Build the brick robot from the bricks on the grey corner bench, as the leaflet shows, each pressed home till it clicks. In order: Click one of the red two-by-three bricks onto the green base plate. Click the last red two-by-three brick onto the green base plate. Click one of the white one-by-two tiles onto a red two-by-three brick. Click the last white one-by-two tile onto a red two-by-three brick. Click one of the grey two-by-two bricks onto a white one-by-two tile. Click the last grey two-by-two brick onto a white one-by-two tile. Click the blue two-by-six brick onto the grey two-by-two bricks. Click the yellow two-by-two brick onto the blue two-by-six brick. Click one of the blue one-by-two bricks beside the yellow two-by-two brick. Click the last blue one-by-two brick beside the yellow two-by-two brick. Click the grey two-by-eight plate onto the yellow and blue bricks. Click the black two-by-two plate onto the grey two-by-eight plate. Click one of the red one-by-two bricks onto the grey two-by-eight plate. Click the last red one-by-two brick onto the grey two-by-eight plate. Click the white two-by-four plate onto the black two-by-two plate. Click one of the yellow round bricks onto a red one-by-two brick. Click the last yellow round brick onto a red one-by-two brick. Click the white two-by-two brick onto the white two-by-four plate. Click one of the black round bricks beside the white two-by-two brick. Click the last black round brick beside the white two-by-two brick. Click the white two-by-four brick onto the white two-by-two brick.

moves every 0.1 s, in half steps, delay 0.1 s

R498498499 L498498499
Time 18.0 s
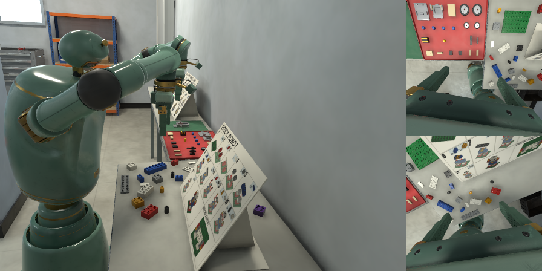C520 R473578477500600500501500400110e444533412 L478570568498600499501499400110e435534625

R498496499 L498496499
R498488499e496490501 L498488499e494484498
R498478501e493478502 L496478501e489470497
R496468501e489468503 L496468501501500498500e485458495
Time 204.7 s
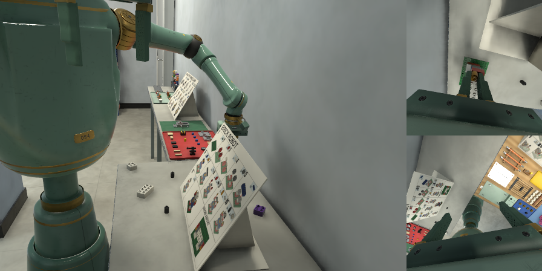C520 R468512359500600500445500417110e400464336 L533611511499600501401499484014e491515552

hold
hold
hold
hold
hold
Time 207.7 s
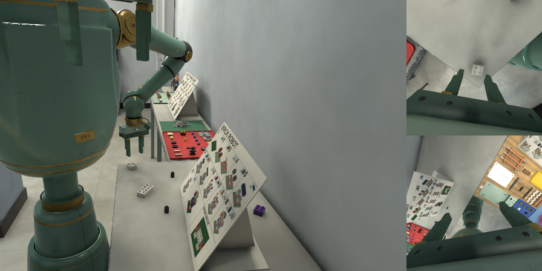C520 R468512359500600500445500417110e400464336 L435625527499600500425499434047e480521559

L490518497
hold
hold
hold
L498500501
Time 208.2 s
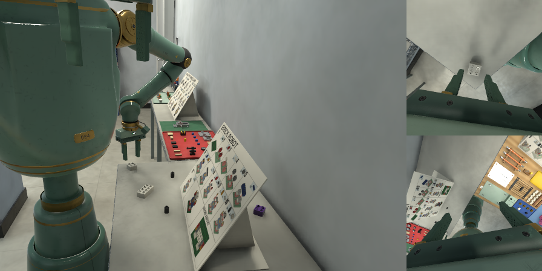C520 R468512359500600500445500417110e400464336 L433628526499600500427499432047e479527558

hold
L500500500
hold
L500502500
L500516500
L500532500
L498540501
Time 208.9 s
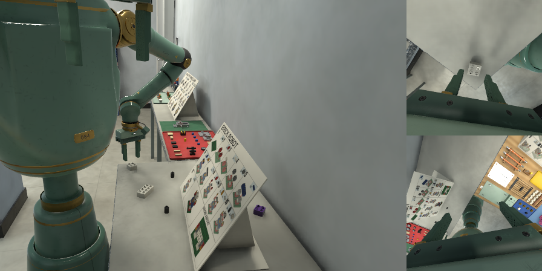C520 R468512359500600500445500417110e400464336 L433630526499600500427499432047e479530557

L498540501
L499530502
L500518500
hold
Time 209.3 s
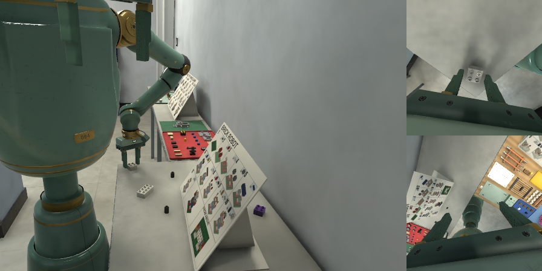C520 R468512359500600500445500417110e400464336 L433637527499600500427499432047e478534555

hold
hold
L500500500500500500460
L500500500500500500460
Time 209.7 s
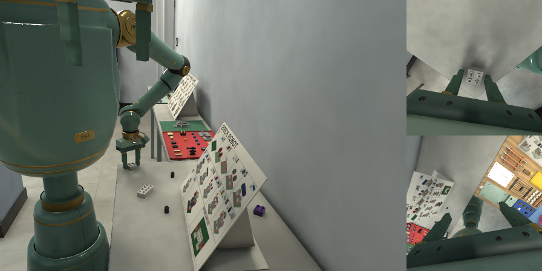C520 R468512359500600500445500417110e400464336 L432638526499600500427499432047e478535554

L500500500500500500460
hold
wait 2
L500484500
L500468500
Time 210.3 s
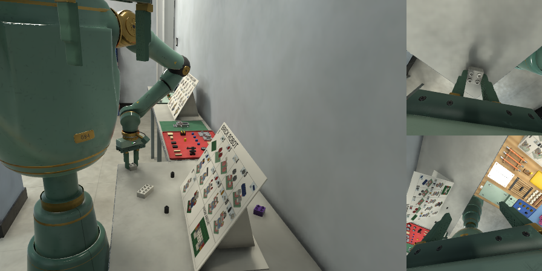C520 R468512359500600500445500417110e400464336 L433637526499600500427499432031e478534555

L500456500
L502456501
L500470500
hold
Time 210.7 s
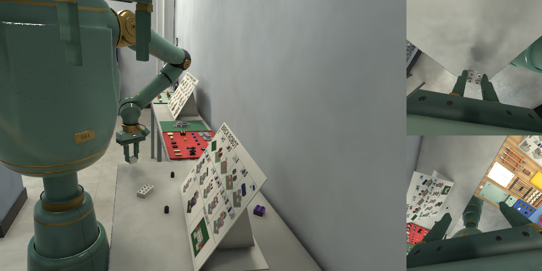C520 R468512359500600500445500417110e400464336 L433629526499600500427499432031e479528558

hold
hold
L506480508500496500500
L518460518500492500500
L543450532500486500500
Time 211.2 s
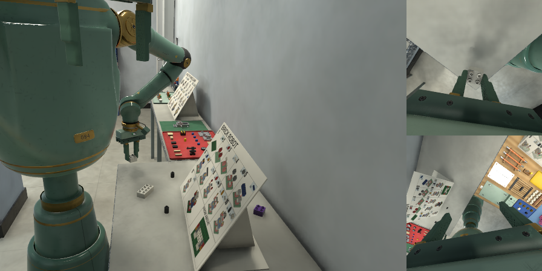C520 R468512359500600500445500417110e400464336 L433628527499600500427499431031e479526558

L565450540500480500500
L580456545500476500500
L591462546500474500500
L597468539500472500500
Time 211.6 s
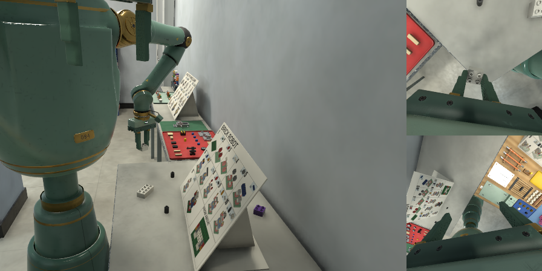C520 R468512359500600500445500417110e400464336 L445618535498600501437499422031e478505564

L601470532500470500500
L603470525501470498500
L605470519501470498500
L608474509500468500500
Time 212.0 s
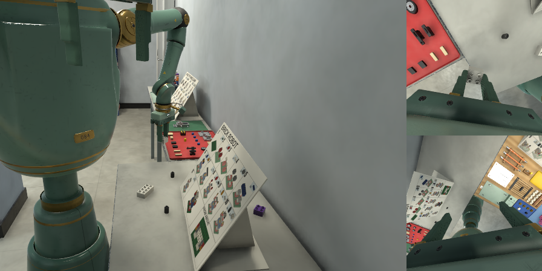C520 R468512359500600500445500417110e400464336 L469610542498600500457500410031e476486563

L610478502500468500500
L613478492500468500500e537478467
L613478486501468498500e538482465
L609478476499468498500e534490469
